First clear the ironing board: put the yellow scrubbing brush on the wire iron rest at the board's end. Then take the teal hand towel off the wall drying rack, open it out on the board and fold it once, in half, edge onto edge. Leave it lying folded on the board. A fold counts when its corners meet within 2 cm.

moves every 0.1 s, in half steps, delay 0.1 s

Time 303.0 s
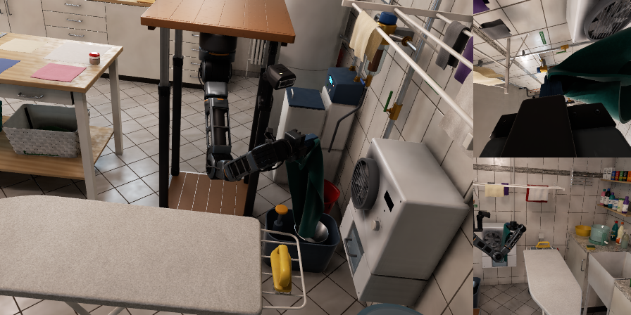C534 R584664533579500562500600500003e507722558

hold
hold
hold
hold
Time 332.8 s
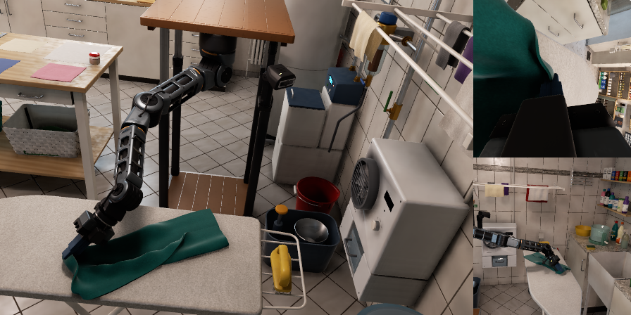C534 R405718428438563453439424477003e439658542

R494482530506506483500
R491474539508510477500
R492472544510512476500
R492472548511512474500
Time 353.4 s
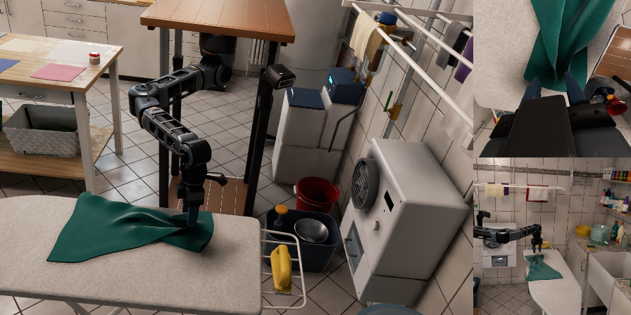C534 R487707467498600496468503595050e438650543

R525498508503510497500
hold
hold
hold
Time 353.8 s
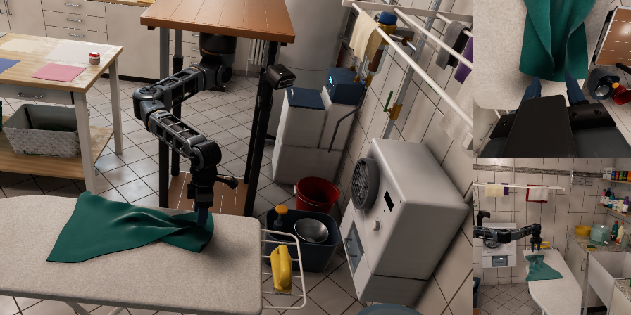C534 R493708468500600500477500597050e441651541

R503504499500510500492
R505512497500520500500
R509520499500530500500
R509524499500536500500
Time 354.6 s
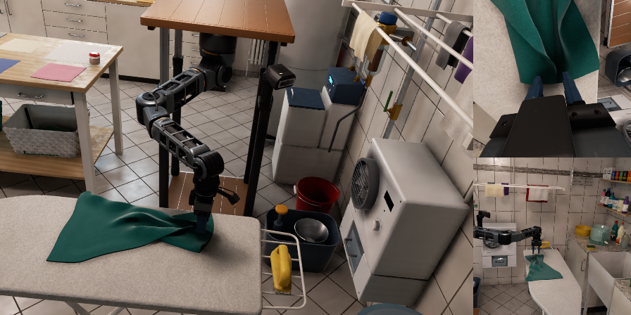C534 R496716467499600500513500599042e444655539

R500528500500504500500
R500524500
R499514502
hold
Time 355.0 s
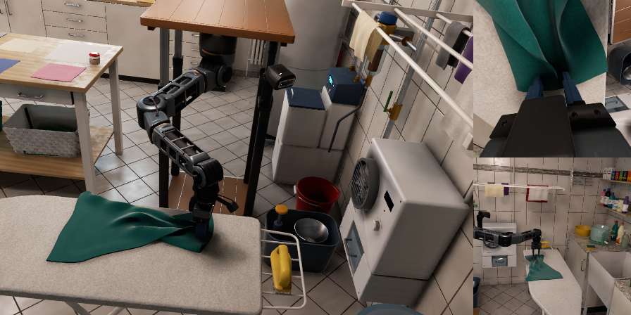C534 R496722466500600500516500599042e445659539

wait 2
R499500502
R500502500500500500490
R499502496500500500490
R499500491500500500490
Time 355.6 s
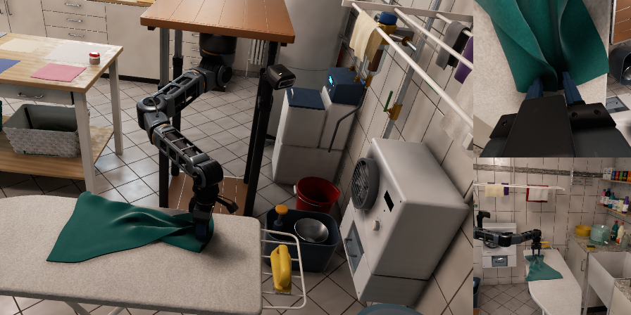C534 R496723466500600500516500599042e445660539

R497498489
R497498489500500500490
R499500491500500500490
R498500493500500500490
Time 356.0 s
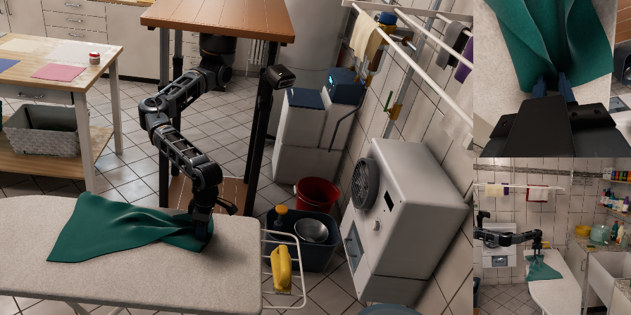C534 R496722464500600500516500599024e446660538

R499500496500500500490
R500500500500500500493
R499498502500500500494
hold
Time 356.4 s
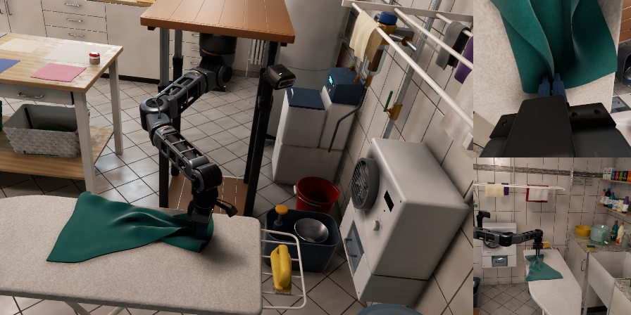C534 R495723462500600500516500599007e447660538

R499500502
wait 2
R503480492496500501490
R506462481489498501500
R509456461482496502500e511474493
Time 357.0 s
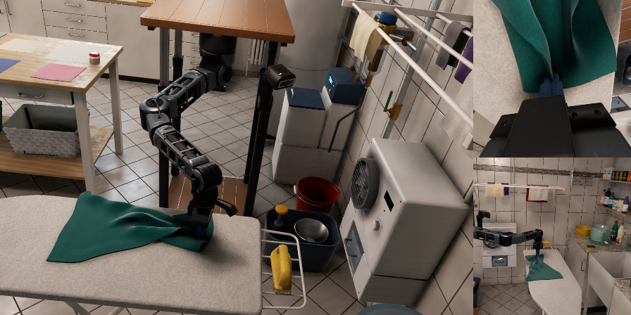C534 R496721462500600499515501599003e447659538

R514458446476496502500e516472491
R519464437474494502500e523482489
R520474435474492502500e525494489
R524486434474492502500e530496487
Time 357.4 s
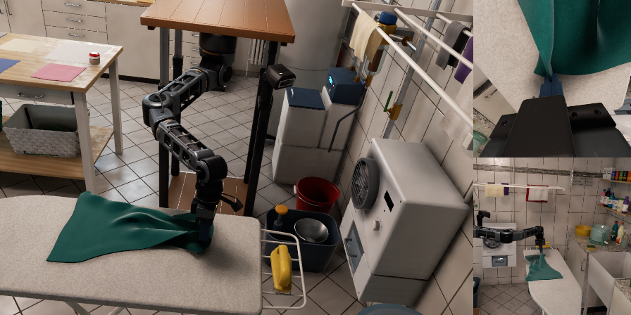C534 R498714451499599484512516598003e451655536

R528498436473492504500
R534508436472492503500
R535516440473492504500
R534520450478492503500
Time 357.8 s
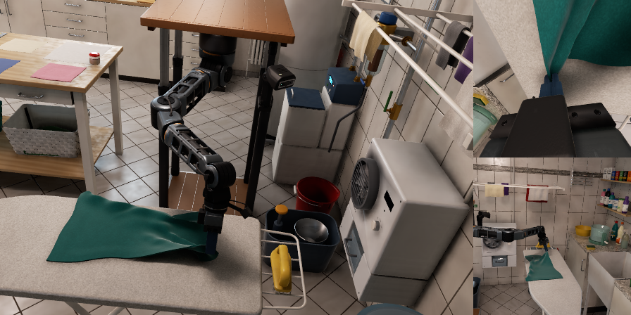C534 R504713437499594466506534594003e458655533

R536520462482492502500
R535518470486494504500
R531514477489496503500
R519508487
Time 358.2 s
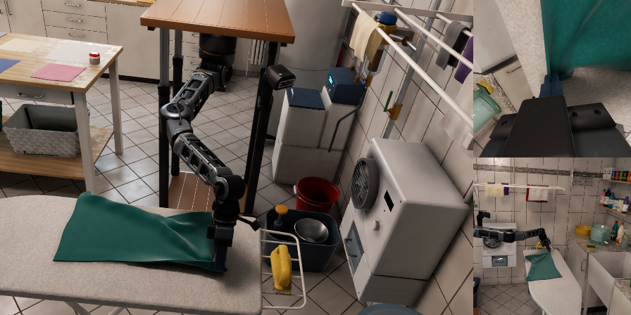C534 R512718427498589454501546589003e466660530

hold
hold
hold
hold
hold
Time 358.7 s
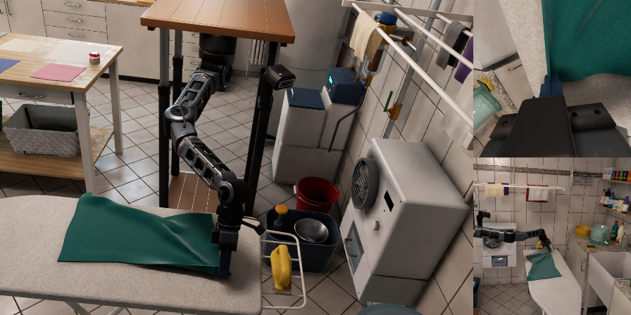C534 R514720425498588452500548588003e469661530

hold
R502496501
hold
R501496503
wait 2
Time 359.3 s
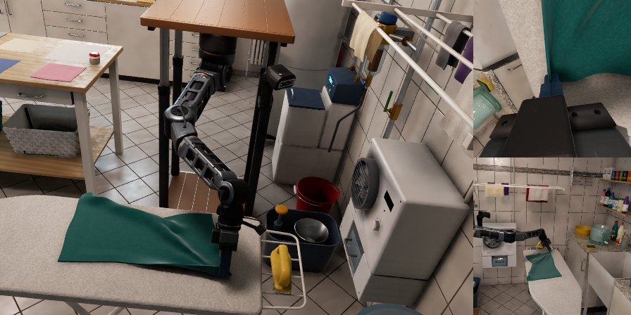C534 R514720425498588452500548588003e469661530

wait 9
R501496490497500501500e513496498
R503496480496500501519e523496495
R503496484
hold
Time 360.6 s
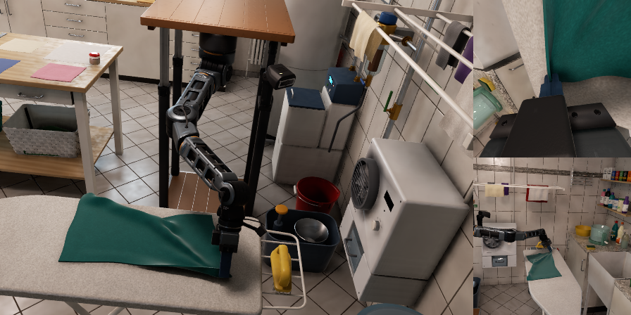C534 R514720423498587451500549587003e471660529

hold
hold
hold
hold
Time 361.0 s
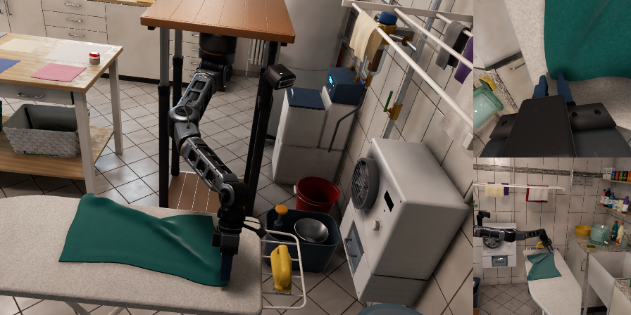C534 R515720422498587450500550587022e472660529

R500496494
R499496485
R501496473496498501500
R502490463494498500500
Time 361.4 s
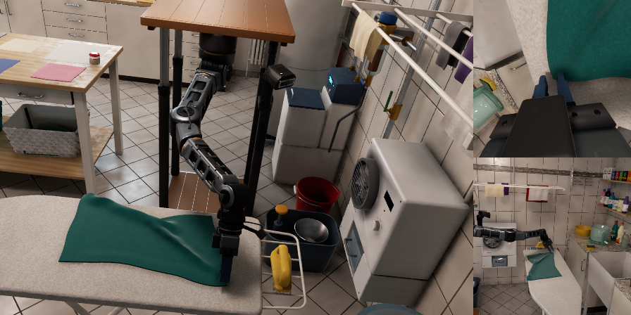C534 R514720420498587450500550587022e474660529

R501464471496498501500
R499440491501496504485
R490436522508486507500
R487450552515476507500e444464504
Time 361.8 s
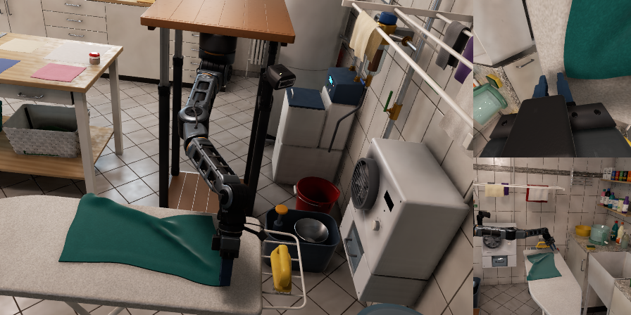C534 R514714415498586449497551586022e481658528

R481466570518472508500
R483482576521470511500
R482490578524470510500
R481490580524470510500e451484515
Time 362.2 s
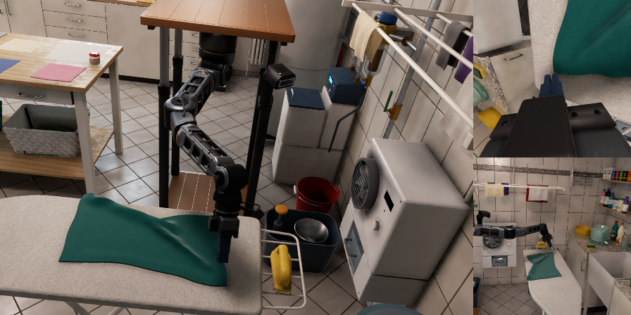C534 R511706427501591459477540589004e468652530

R481490582522470510500
R481490582522470510500
R481496582522468510500
R482502585520466509500
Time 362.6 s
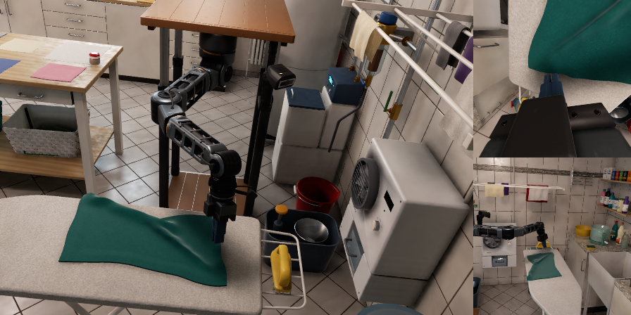C534 R507705444501597474455524586004e456649533

R481508587519466506500
R482512585517466506500e450498523
R482516585516464503500e451498526
R482518585514464503500e453504526
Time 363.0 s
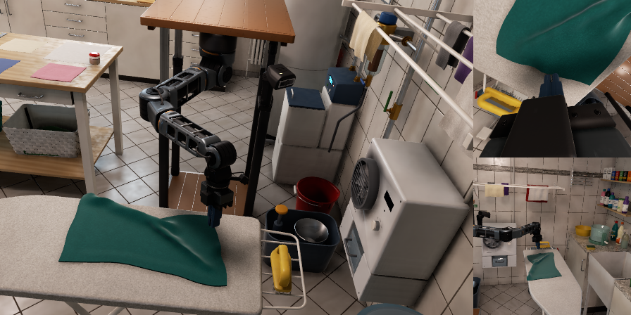C534 R503707462500599487433510574004e446649538

R484520585514464503500e455508527
R485518583514464503500
R485516569512470502500
R489510551508478501500
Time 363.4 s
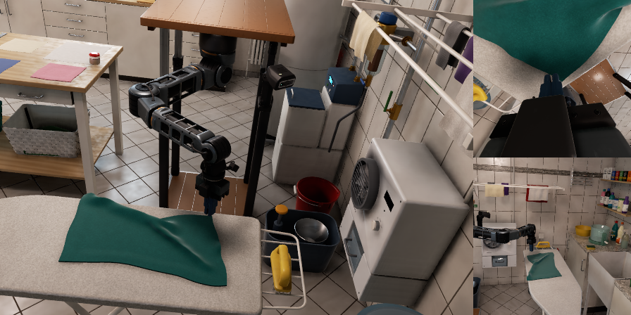C534 R500711479500600496416503554004e436650544

R494506530
R498500512502496501500
hold
hold
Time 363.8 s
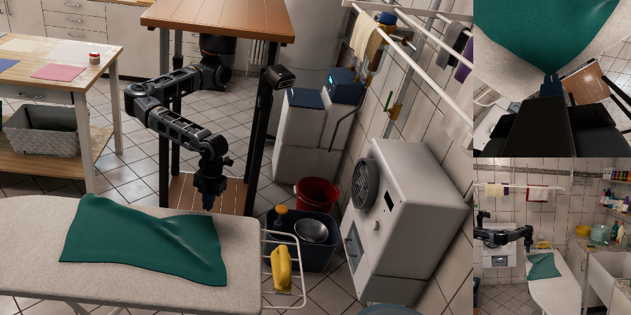C534 R498713486500600499411500545004e433652547

R499514496500494500500
R499532491500488500500
R500540494500488500500
R501536498500492500500e505516497
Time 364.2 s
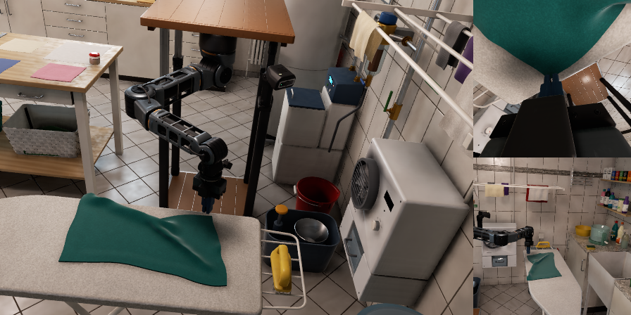C534 R498716485500600500409500541004e433654546

R500530500
R501524503500498500500
R505514504
R513504506
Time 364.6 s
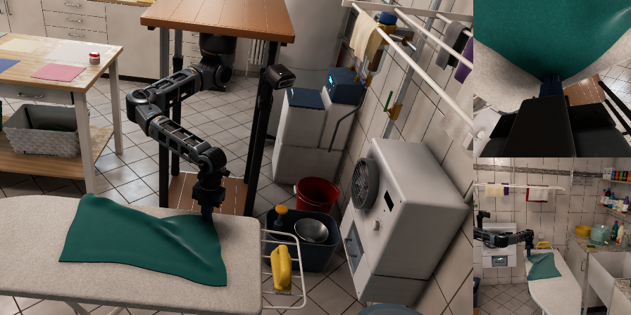C534 R498724484500600500407500537004e434657546

R526504511500496500500
R541504516500492500500
R551504517501490498500
R556504517501490498500e530502480
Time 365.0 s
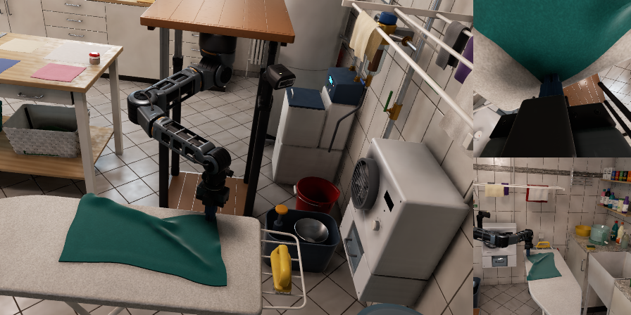C534 R502724485499600499406500535004e436658544

R557504513501490498500
R558504509501488498500
R553504505503490499500
R545504505503492499500
